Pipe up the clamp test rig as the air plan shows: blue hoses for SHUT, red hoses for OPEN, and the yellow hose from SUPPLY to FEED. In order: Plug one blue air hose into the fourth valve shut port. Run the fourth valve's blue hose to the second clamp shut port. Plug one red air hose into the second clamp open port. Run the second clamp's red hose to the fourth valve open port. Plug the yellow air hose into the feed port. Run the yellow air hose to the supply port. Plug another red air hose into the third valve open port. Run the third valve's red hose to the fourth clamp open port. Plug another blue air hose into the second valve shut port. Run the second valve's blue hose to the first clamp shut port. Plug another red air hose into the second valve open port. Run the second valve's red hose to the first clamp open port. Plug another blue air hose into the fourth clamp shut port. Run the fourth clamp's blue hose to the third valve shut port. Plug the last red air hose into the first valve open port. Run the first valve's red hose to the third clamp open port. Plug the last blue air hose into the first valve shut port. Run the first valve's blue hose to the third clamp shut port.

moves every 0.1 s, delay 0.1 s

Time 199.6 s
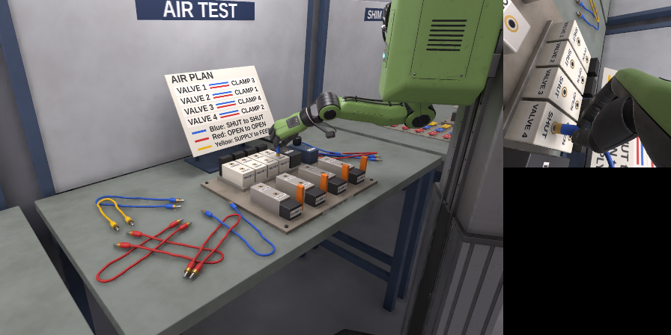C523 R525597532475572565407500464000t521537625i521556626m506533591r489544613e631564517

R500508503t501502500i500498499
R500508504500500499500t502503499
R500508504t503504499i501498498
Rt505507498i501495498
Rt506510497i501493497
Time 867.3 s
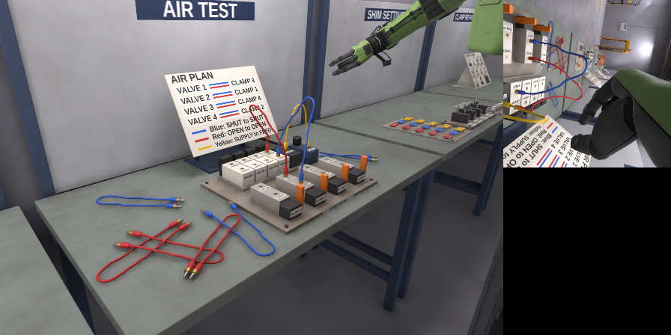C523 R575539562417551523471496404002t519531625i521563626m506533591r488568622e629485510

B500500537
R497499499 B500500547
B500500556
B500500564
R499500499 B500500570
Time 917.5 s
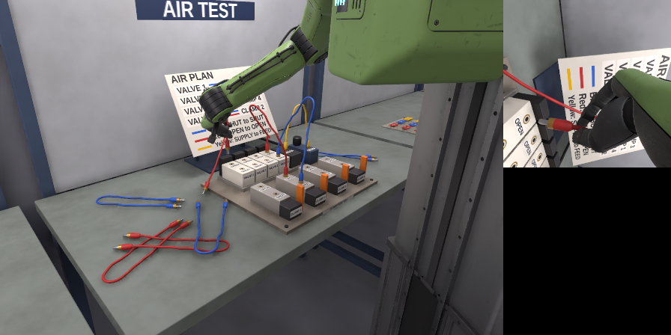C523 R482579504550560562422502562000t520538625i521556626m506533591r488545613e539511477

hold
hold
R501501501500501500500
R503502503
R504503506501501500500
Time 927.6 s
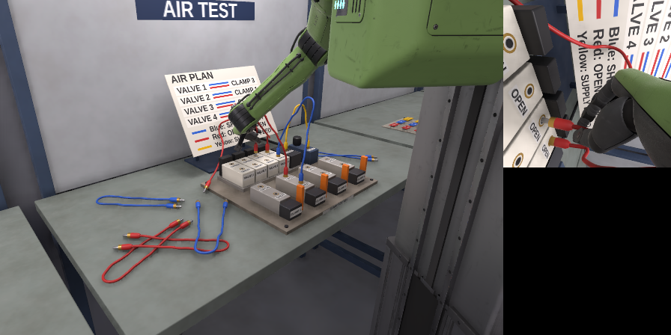C523 R505593532560558556433497574000t520539624i521556625m506533591r488544613e544512476

Rt500504499
hold
hold
hold
hold
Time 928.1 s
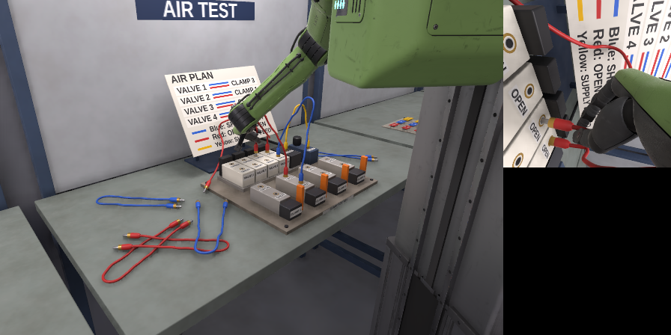C523 R505593532560558556433497574000t520538625i521555625m506533591r488544613e544512476

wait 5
R500502500
R500506500e500507500
R500510500e500511501
R500510500e500510500
hold
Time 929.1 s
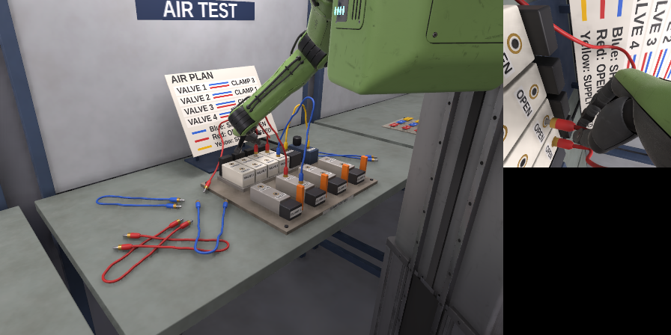C523 R505595532560557556433497574000t520538625i521555625m506533591r489544613e544514476

hold
R499502500
R499503500500501500500
R499503500500502500500
R499503500
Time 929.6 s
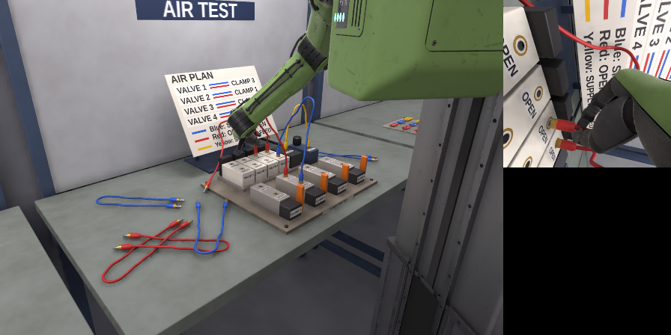C523 R505596532560557556434497575000t519538624i521555625m506533591r489544613e544516476

hold
R500503500
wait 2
R500505500
R500509500i500495498e500508500
R500513500i500492497e500512500
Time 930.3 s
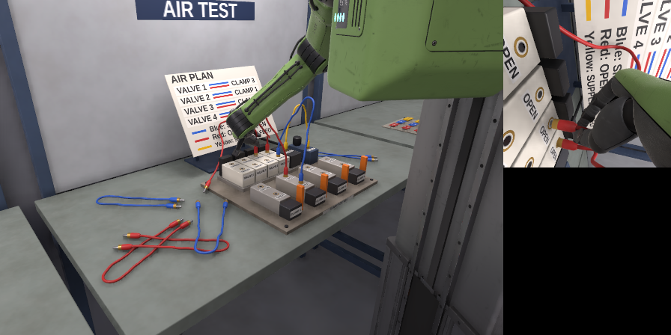C523 R505596531561557555435497576000t519539624i521555625m506533591r489544613e544517476

R500513500i500490496
Rt503508498i500487495
R500507500t505512496i500485493
Rt507517495i499484493
Rt508521492
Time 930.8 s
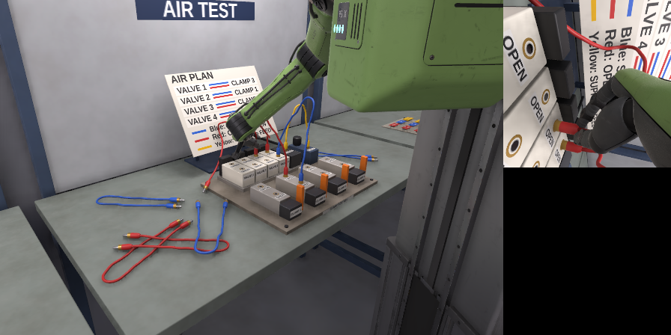C523 R505598532561556555435496576000t518538625i523554625m505533591r489544613e543519476

Rt508525490i496485493
R500506498
R500500499e502495499
R500491500e501488499
R500486500t504504498i501495498e501484499
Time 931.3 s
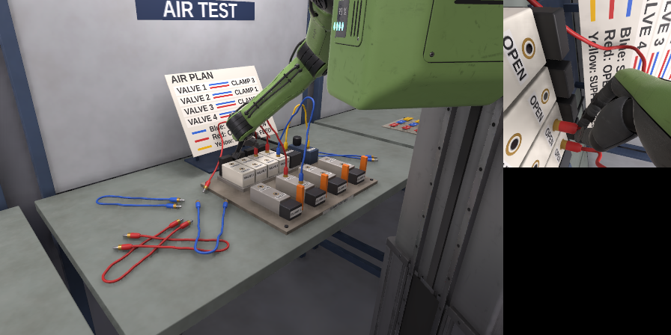C523 R505598532561557555434497575000t518541624i520555625m505534591r489544613e544519476

R500485499e500487499
Rt499502499i500497499
Rt498504499i499498499
hold
hold
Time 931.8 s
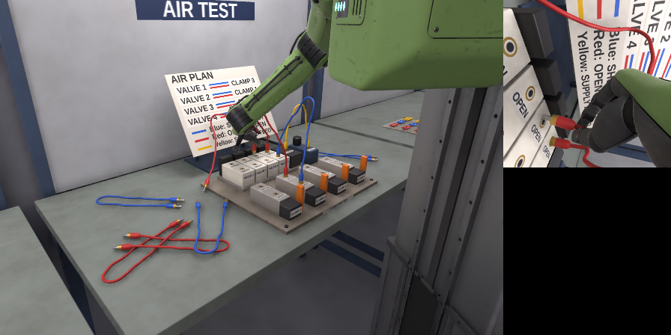C523 R505593531561557555434497575000t521539625i521554625m506533591r489544613e544513476

Rt499504499
hold
hold
hold
hold
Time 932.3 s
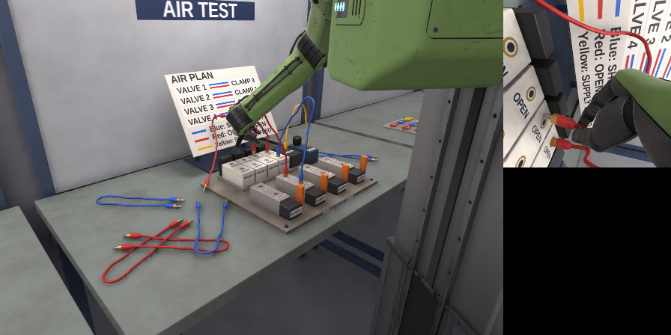C523 R505593531561557555434497575000t521539625i521555625m506533591r489544613e544514476

hold
hold
hold
hold
Rt498496500i500506501
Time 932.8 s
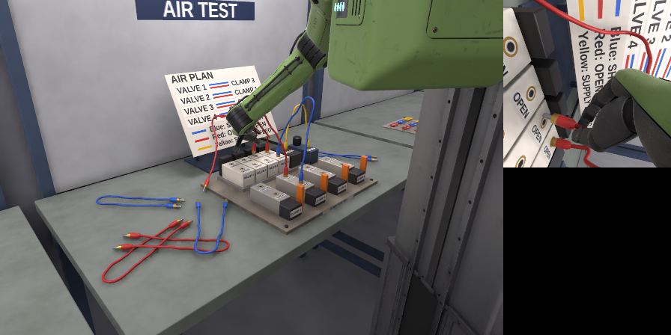C523 R505593532561557555434497575000t521539625i521555625m506533591r489544613e544514476

hold
hold
hold
Rt500499500
hold
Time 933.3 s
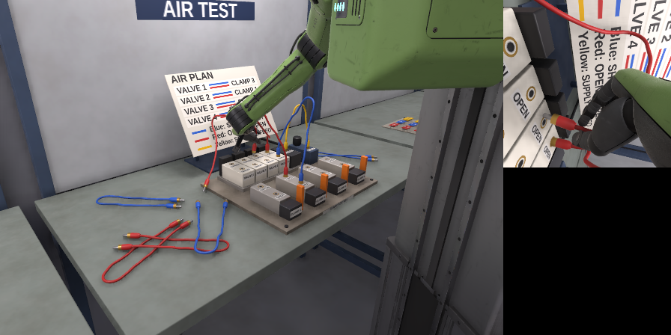C523 R505593532561557555434497575000t519535625i521561626m506533591r489544613e544514476

hold
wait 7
R499500500500501500500
R498500499
R498500498500501500500
R498500498
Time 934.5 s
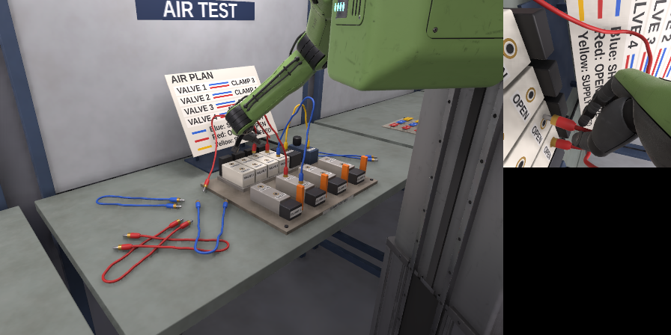C523 R504594531561557555435497576000t519535625i521561626m506533591r489544613e543514476

hold
hold
hold
R500499500
R499499499
R498498499500499500500
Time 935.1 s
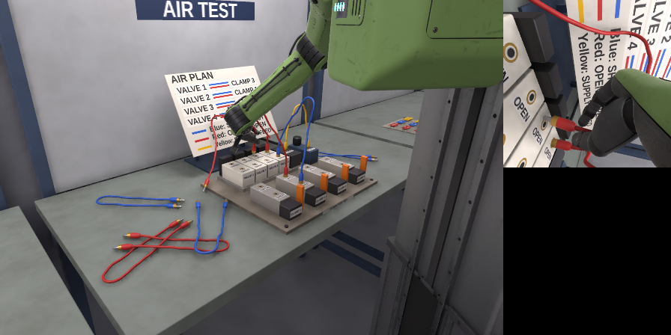C523 R504593531562557554435497576000t519535625i521561626m506533591r489544613e543515475

R499498499
hold
hold
hold
Rr500502502
hold
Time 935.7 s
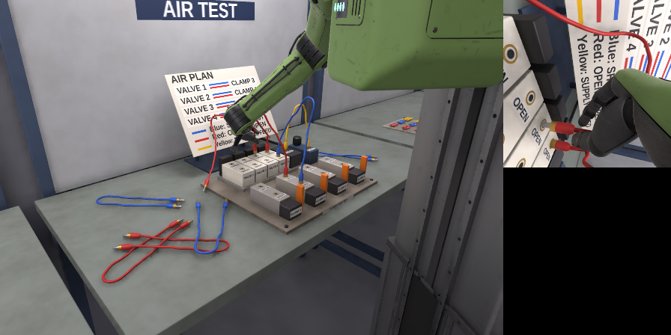C523 R503593531561557555435497576000t519534625i521561626m506533591r489544613e543514476

hold
hold
hold
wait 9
Rt500506500i500493500
hold
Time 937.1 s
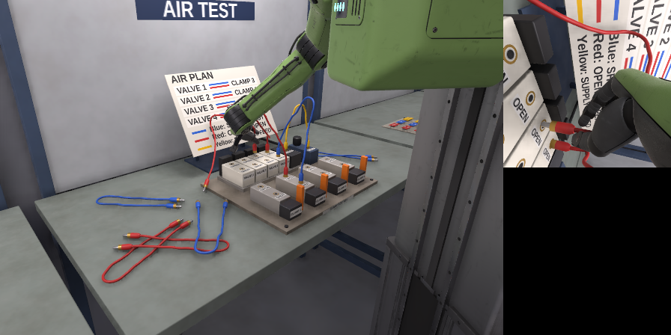C523 R503593531561557555435497576000t519534625i521561626m506533591r489546615e543514476

Rt500506499
Ri500498499
hold
hold
hold
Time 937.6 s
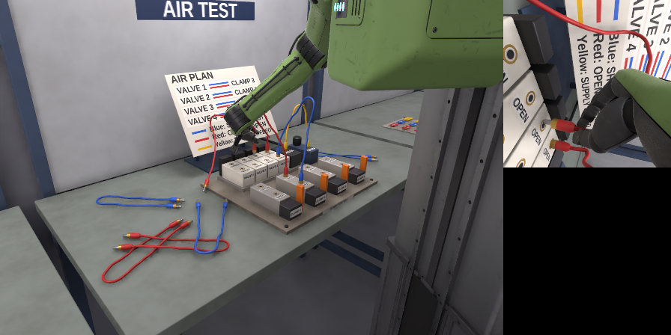C523 R503593531561557555435497576000t519538625i521556626m506534592r489546615e543514476

hold
hold
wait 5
R499498499500498500500
R500497499500496500500
R502498500
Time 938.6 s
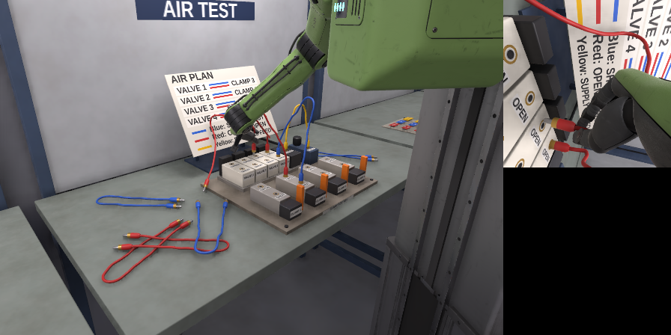C523 R503592531560557556433497574000t519538625i521557626m506534592r489546615e543513476

R504499500500498500500
R504499500500498500500
R504499500
R503500500
R502501500
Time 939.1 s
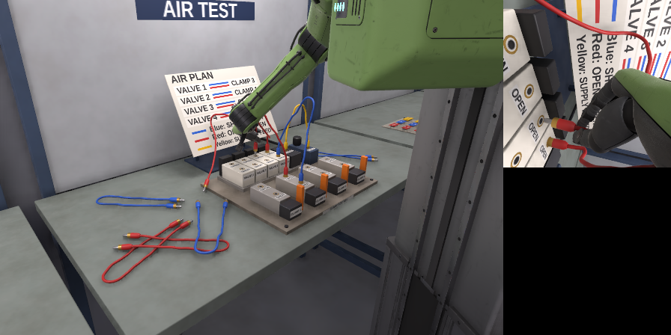C523 R505592531558557558431497572000t519538625i521557626m506534592r489546615e544510478

hold
hold
hold
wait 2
R500500500500500501500
hold
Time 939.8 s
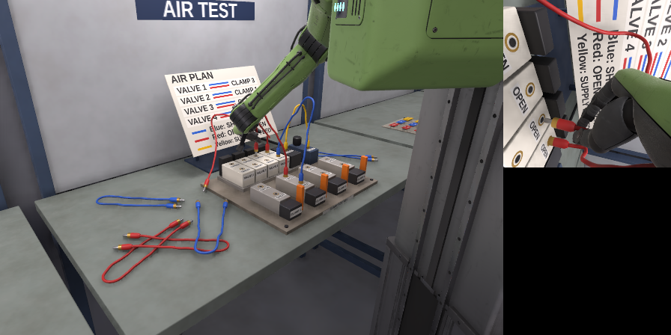C523 R505592531558557558431497572000t519538625i521557626m506534592r489546615e544510478

hold
hold
hold
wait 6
R501500500500501500500
R501501500500502500500
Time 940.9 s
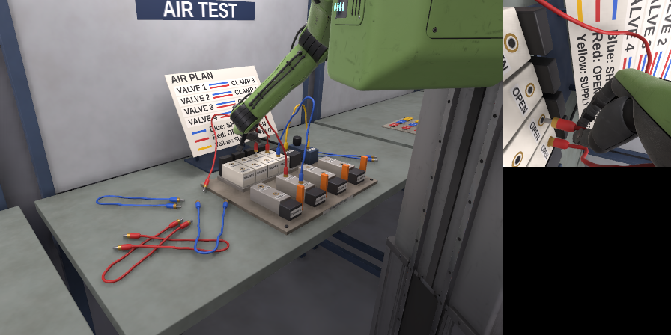C523 R505592531558558558431497572000t519538625i521557626m506534592r489546615e544510478

R501502499500502500500
R501502499500502500500
R500501500500502500500
R499501500500502500500
R500501500
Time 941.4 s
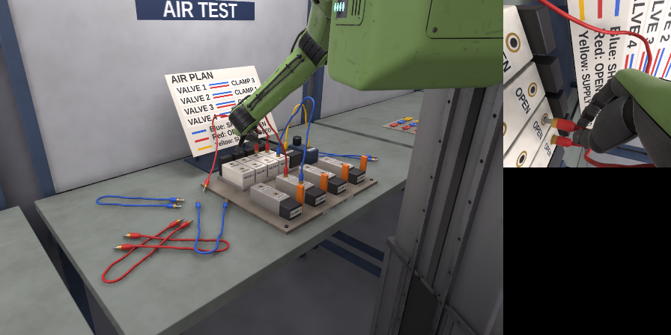C523 R506593531560557556434497575000t519538625i521557626m506534592r489546615e544512476

hold
hold
hold
R499501500
R499506500e500507499
R500510499e500511500
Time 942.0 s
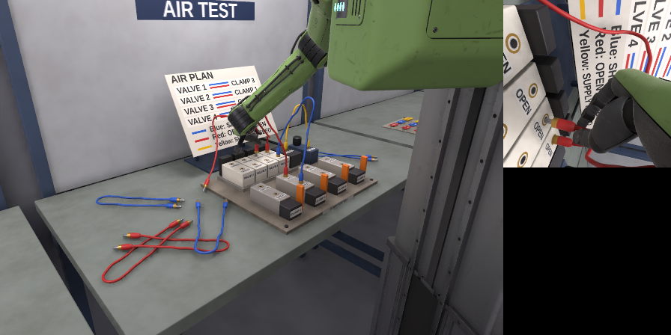C523 R506594531560558555434497575000t519538625i521557626m506534592r489546615e544513476

R500509499
Rt502503499i501496499
Rt503506499i501493499
Rt504508498i500490498
R501502500t505511497i499488496
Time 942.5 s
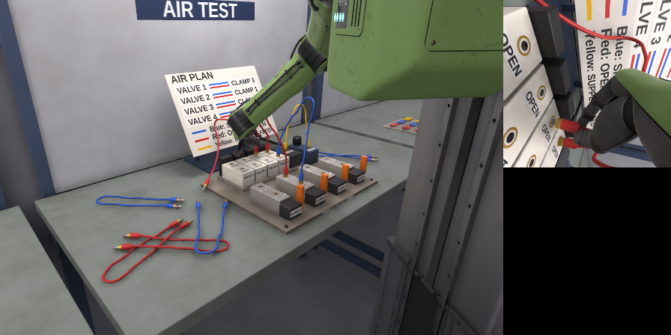C523 R505596531561557555434497575000t518538625i522557626m506533591r489546615e544516476

Rt506513495
Rt506516494i499492497
hold
R500502500
R499502501
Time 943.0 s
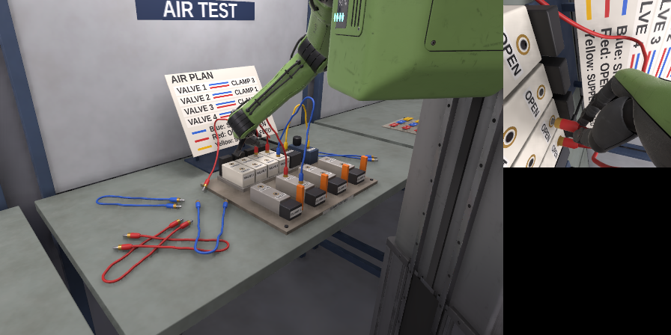C523 R506596531560557555434497575000t519539624i521557627m506534591r489546615e544516476

R498502502
R498502502500501500500
R499502501
Rt500501500i499492498
Rt500502500i499494498
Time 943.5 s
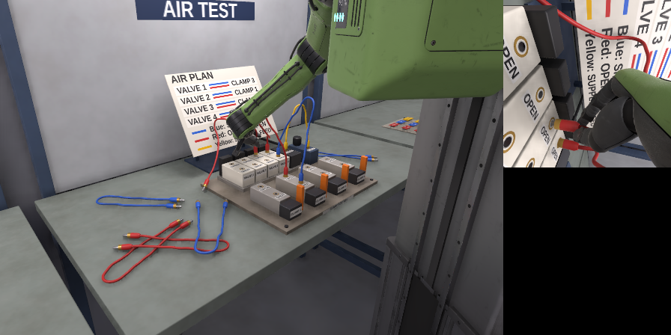C523 R505597532561557554435497576000t520540624i521557627m505534592r489546615e544517476

Rt501503499
Rt502506498i500496498
Rt502509496
Rt503511496
R499501500t503515494i500494498
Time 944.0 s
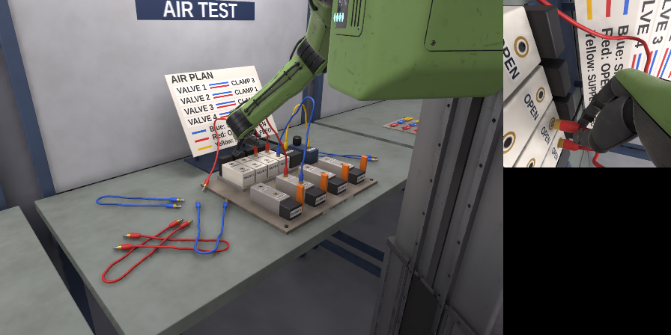C523 R505597532561557554435497576000t519538625i521556626m506533591r489546615e544517476

Rt503518493i500493497
Rt503520492
Rt503521491
Rt502522491
Rt502522491
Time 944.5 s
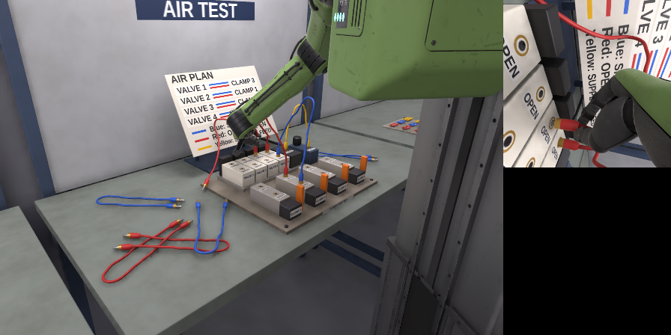C523 R505597532561557554435497576000t520541624i522558626m506534591r489546615e544517476

hold
hold
hold
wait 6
R498502500
R498505500e500505500
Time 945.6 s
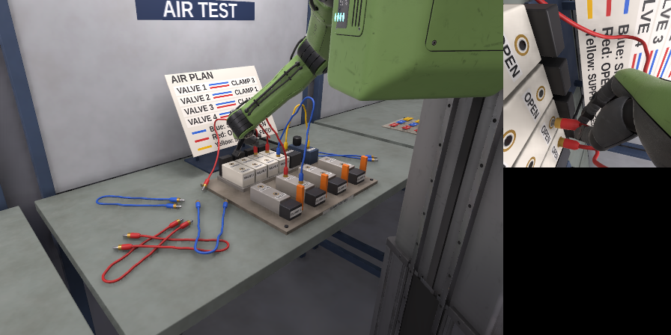C523 R505597532561557554435497576000t519543624i522559626m505534592r489546615e544517476

R498508500
R498509500t501499500e500508500
Rt504498500
Rt507498500
Rt510503498
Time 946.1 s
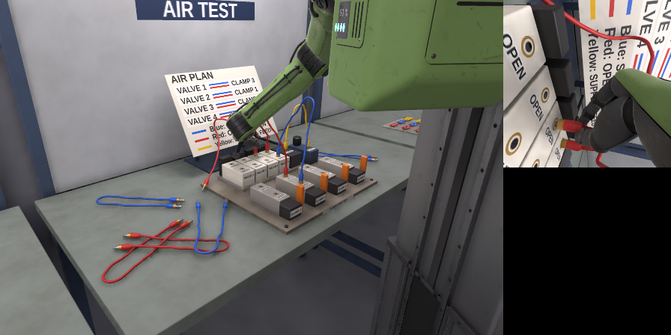C523 R505598532561557555435496576000t517538625i521558626m505533591r489546615e543519476

Rt512509496
Rt512516494
Rt508521492
hold
Rt504520492
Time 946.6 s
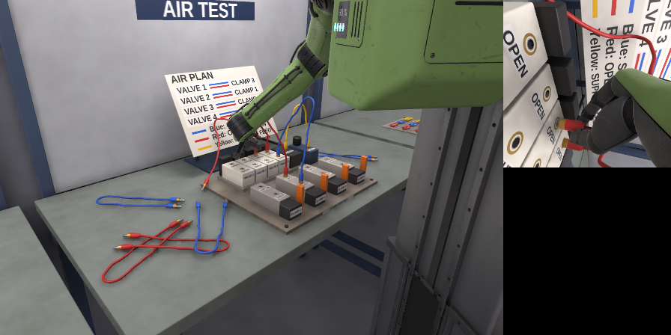C523 R506599532561557555435497576000t522537625i522558626m506533590r489546615e544519476

Rt503519493
Rt498493500i500504500r499514506
Rt499488499i500506500
Rt500486498i500507500r500513505
Rt501490499i500504500r500509502
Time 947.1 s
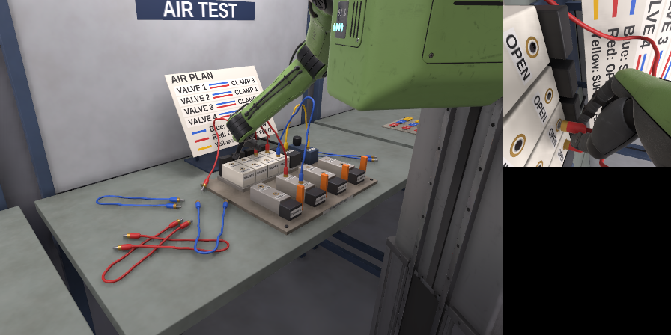C523 R505599532561557555435497576003t521530624i522563626m506533591r488558620e544520476

Rt500501501i500499500
Rt499506502
Rt499507501
Rt499505500i499500499
hold
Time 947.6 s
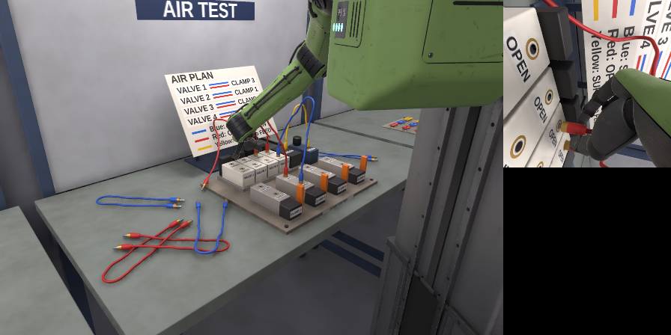C523 R505599532561557555435497576003t520530625i522563626m506533591r488565622e544520476

hold
hold
hold
hold
hold
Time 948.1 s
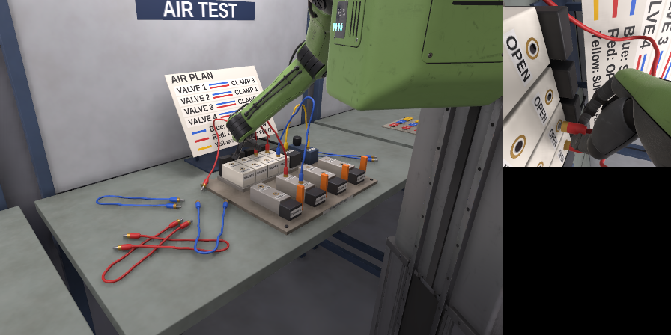C523 R505599532561557555435497576001t520532624i521564625m506533591r488565622e544520476

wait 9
R500499500
R500496500e500497499
R500494500
hold
hold
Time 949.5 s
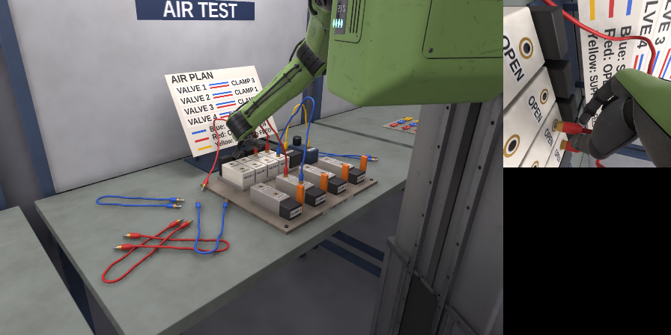C523 R505598532561557555435497576001t520532624i521564625m506533591r488565622e544518476

hold
R500498499
R500497499500500499500
R500496499500499498500
R500495499500499498500
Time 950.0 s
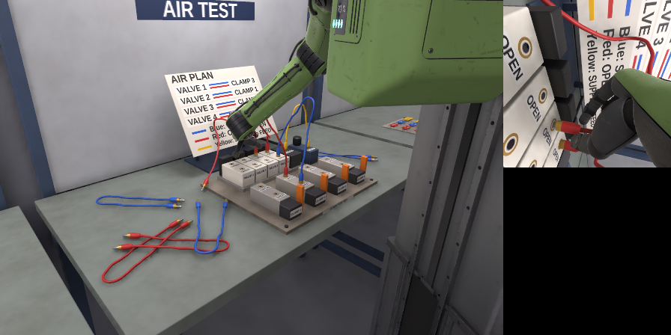C523 R505597532561556555435497576001t520532624i521564625m506533591r488565622e544518476

R501495500501500497500
R501495500501502497500
R500497500501503498500
R500498500500503498500
R499499500500503499500
